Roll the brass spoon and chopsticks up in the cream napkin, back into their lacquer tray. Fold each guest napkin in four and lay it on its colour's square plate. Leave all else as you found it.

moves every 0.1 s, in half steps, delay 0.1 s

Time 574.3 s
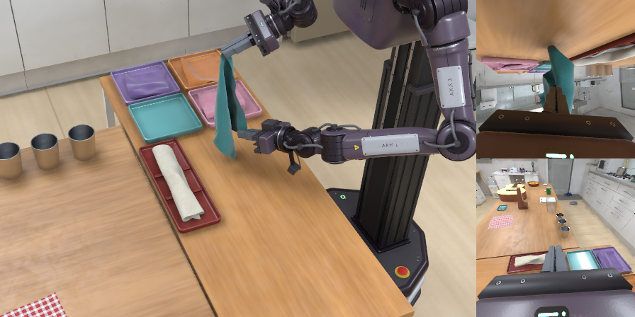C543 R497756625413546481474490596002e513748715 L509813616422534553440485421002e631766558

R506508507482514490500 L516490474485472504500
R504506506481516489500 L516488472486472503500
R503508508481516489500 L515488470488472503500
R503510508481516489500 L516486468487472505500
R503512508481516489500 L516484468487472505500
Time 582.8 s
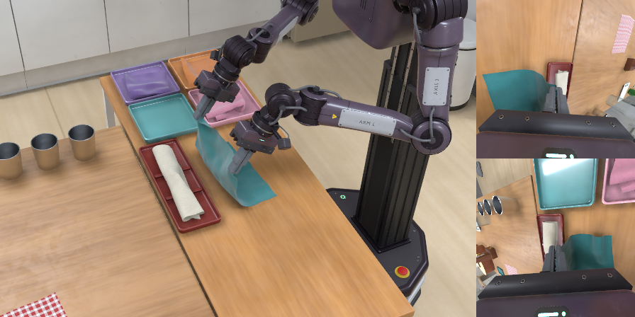C543 R480810627450584479577554533002e555774714 L504808573450584478423446467002e620774573

R508520491499494502500 L530518502499494502500
R510522491499492502500 L536524503499492502500
R515524496497492501500 L539526506499492502500
R521526503497492501500 L537526510500492500500
R525526509499492502500 L533524514500492500500
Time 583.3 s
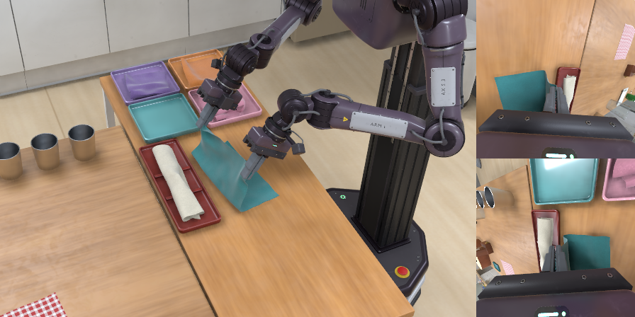C543 R483816625451583475574555537002e557774715 L512814574450583475426444463002e627772568

R527526514499492502500 L531526518499492502500
R528526516499494502500 L531528518497494501500
R528528516 L530530515499496502500
R526528516499498502500 L526532516499498502500
R524530515 L526534516
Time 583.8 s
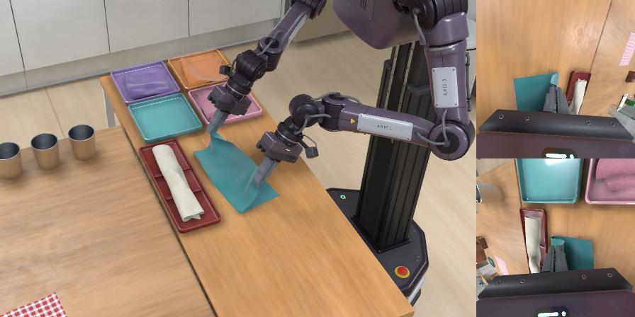C543 R490824629451582472571557541002e561773721 L521822578451582471429443459002e629768561

R520532513499500502500 L524534515499500502500e511500509
R522532514 L524536515
R520530513499500502500 L522534514499500502500
R519530512 L519534511
R516526509499500502500 L514528508499500502500
